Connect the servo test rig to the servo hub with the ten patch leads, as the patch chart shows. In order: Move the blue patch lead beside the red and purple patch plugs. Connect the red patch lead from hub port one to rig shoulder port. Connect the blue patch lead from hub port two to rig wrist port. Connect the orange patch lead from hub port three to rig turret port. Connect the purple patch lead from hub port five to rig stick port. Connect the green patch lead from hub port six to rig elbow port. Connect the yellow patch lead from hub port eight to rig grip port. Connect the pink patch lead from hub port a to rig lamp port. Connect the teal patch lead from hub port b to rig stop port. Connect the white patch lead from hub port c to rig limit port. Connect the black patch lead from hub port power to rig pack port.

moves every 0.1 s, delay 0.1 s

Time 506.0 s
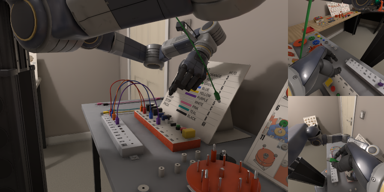C513 R506467403431572508511500599002t515534624i516557625m507545563r490542556l478541551e520478314 L522532408445583508514499599013t515473624i515433625m507457574r490460566l478461560e511510491

R478485503501503501500t503518494i502484494r500501499e500497501 L496512480
R484489502501502501500e499497499 L496508486
R490493501 L497504492
R495497501500501500500
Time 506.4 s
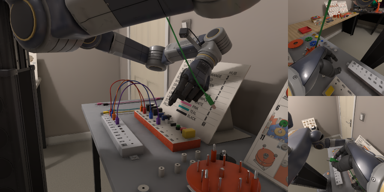C513 R498461403430571511516500599002t516535624i516558625m507545562r490543556l478541551e520477314 L521537400444582510516499599013t515473624i515433625m507457574r490460566l478461560e514512483

L499500500
hold
hold
hold
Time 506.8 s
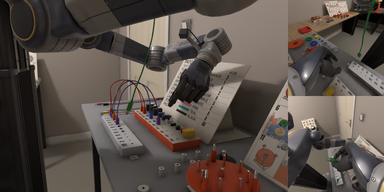C513 R497461404430571512516500599002t516535624i516558625m507545562r490543556l478541551e520476314 L521537400444582510516499599013t515473624i515433625m507457574r490460566l478461560e514512482

hold
hold
L499499501
hold
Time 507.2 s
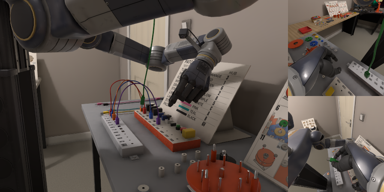C513 R497461404430571512516500599002t516535624i516558625m507545562r490543556l478541551e520476314 L521537400444582510516499599013t515473624i515433625m507457574r490460566l478461560e514512482

hold
hold
hold
hold
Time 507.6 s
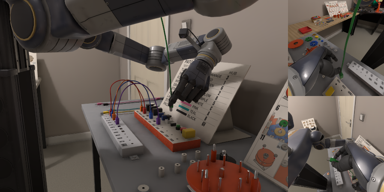C513 R497461404430571512516500599002t516535624i516558625m507545562r490543556l478541551e520476314 L521537400444582510516500599013t515473624i515433625m507457574r490460566l478461560e514512482

hold
hold
hold
hold
